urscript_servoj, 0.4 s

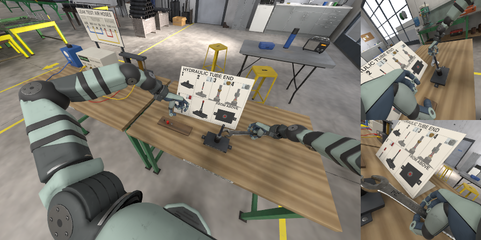R joints 113 24 20 74 -15 -23 -26, 618 -146 64, -18 40 -90, 91 40 0, 10, tips 14 24 90, 15 54 92, 6 38 53, -9 36 47. L joints 132 63 56 108 42 -30 -57, 472 199 208, -24 -35 -91, -82 58 0, 26, tips 14 -13 91, 13 -66 91, 5 -36 62, -8 -34 55. Torso joints 743. Base. Head 25 49. Camera 126 34 613, 59 28 -76, 43 -90 0
servoj([1.9661, 0.4213, 0.3536, 1.2982, -0.2586, -0.4000, -0.4489]) # right
rq_move(225) # right
set_thumb([0.014, 0.024, 0.090]) # right
set_index([0.015, 0.054, 0.092]) # right
set_middle([0.006, 0.038, 0.053]) # right
set_ring([-0.009, 0.036, 0.047]) # right
servoj([2.3053, 1.0936, 0.9706, 1.8796, 0.7319, -0.5252, -0.9953]) # left
rq_move(174) # left
set_thumb([0.014, -0.013, 0.091]) # left
set_index([0.013, -0.066, 0.091]) # left
set_middle([0.005, -0.036, 0.062]) # left
set_ring([-0.008, -0.034, 0.055]) # left
set_torso([0.743])
set_base([0.000, 0.000, 0.0000])
set_head([0.4422, 0.8588])

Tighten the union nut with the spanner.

servoj([1.9662, 0.4248, 0.3524, 1.3235, -0.2691, -0.3837, -0.4600]) # right
rq_move(255) # right
set_thumb([0.017, 0.043, 0.079]) # right
set_index([0.020, 0.032, 0.078]) # right
set_ring([-0.008, 0.036, 0.047]) # right
servoj([2.3058, 1.0947, 0.9705, 1.8807, 0.7322, -0.5249, -0.9956]) # left
rq_move(173) # left
set_middle([0.005, -0.036, 0.061]) # left
set_base([0.000, 0.000, 0.0001])
